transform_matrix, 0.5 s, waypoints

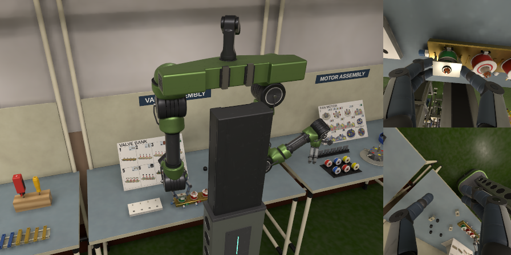R 124 -575 1131, 0 0 -100, -82 57 0, 54, tips 0 -36 146, 12 35 146, -12 35 147. L 327 119 882, -28 2 -96, -1 -100 -2, 46, tips 0 31 144, 12 -32 146, -12 -32 146. Base. Camera -1059 483 2111, 84 -26 -48, -30 -95 0
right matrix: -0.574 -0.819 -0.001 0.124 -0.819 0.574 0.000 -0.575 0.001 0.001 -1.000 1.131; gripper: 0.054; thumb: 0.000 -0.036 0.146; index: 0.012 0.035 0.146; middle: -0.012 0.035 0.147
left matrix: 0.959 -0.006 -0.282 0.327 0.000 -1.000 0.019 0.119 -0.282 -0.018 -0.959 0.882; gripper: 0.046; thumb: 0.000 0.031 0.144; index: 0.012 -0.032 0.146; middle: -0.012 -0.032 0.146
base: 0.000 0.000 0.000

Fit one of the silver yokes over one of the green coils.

right matrix: -0.574 -0.819 -0.001 0.125 -0.819 0.574 0.000 -0.575 0.001 0.001 -1.000 1.131; index: 0.012 0.035 0.147; middle: -0.012 0.036 0.147
left matrix: 0.977 -0.005 -0.214 0.323 -0.002 -1.000 0.014 0.117 -0.214 -0.013 -0.977 0.880; gripper: 0.031; thumb: 0.000 0.007 0.136; index: 0.012 -0.010 0.140; middle: -0.012 -0.010 0.140
